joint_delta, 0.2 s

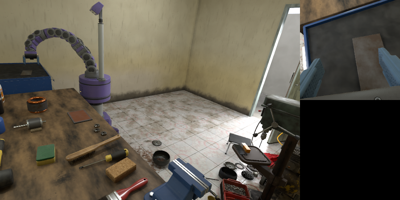R joints 20 13 2 17 41 30 63, 578 1 562, 4 74 -67, 100 -5 1, 94. Torso joints 3. Base. Camera 490 1934 932, -51 -78 -36, -86 51 9

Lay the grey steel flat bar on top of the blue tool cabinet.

R513475504519485504493500
